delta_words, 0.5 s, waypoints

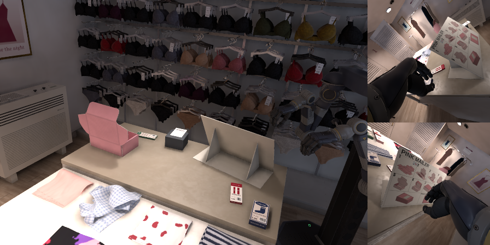R 568 583 1327, -33 94 -10, -89 -34 -30, 15, tips 15 32 125, 21 62 125, 4 62 126, -12 63 122, -28 65 109. L 613 584 1042, -34 94 1, 94 34 -3, 16, tips 15 -32 124, 21 -62 125, 4 -63 125, -12 -63 122, -28 -65 109. Base. Camera 820, 3 41 91, 100 -7 0

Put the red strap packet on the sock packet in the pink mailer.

R away 3 tipaway 0 close 1t500500500i500500500m500500500r500500500l500500500 L up 1 away 3 tipaway 0 open 1t500500500i500500500m500500500r500500500l500499500 B504524475
